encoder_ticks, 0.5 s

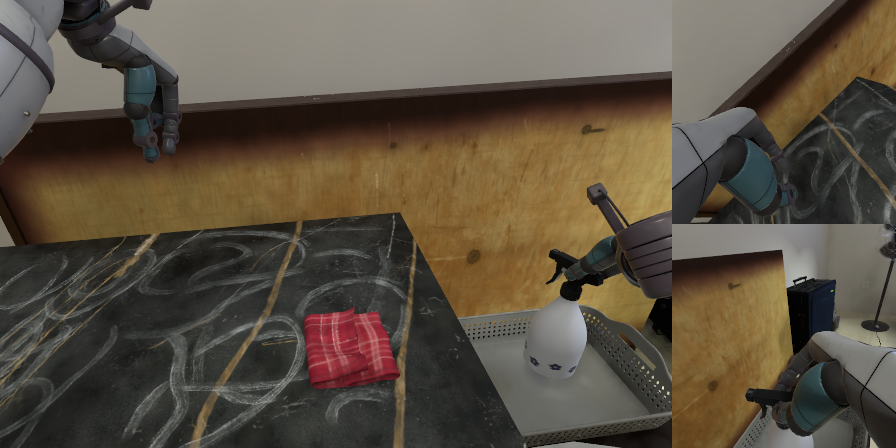R joints 140 57 -129 136 -149 91 -5, 666 -277 797, 58 18 -79, 29 -96 0, 9, tips 23 42 153, 32 71 154, 6 73 154. L joints 102 55 -34 97 70 -99 14, 778 389 1027, -13 3 -99, -96 25 14, 11, tips 21 -36 153, 23 -80 155, 8 -55 93. Torso joints 290. Camera 159 196 1228, 86 -9 -50, -12 -99 -3
3646,2695,582,3594,350,3087,1991,9,23,42,153,32,71,154,6,73,154,3208,2669,1658,3151,2844,927,2208,11,21,-36,153,23,-80,155,8,-55,93,290

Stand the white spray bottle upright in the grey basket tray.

3561,2720,593,3574,256,3051,1975,0,30,80,136,29,46,142,7,61,149,3211,2668,1658,3151,2844,924,2209,11,21,-36,154,23,-81,155,8,-55,93,288
